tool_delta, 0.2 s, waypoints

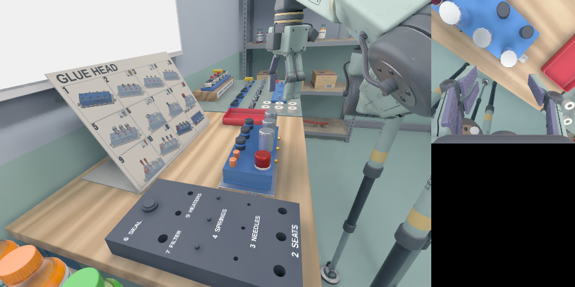R 166 146 543, -1 100 0, -34 -1 94, 76. Base. Camera 277, -3 48 88, 100 6 0

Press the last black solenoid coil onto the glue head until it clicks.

R481484492501499500525 B500500500
